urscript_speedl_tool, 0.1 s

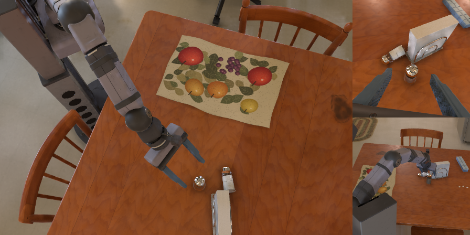R -5 1046 200, 50 79 -37, -60 0 -80, 84. Camera 1166, -5 94 34, 100 5 0

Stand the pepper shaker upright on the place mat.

speedl(in_tool([-0.017, 0.006, 0.047, 0.00, 0.00, 0.00]), a=5)
rq_move(88)
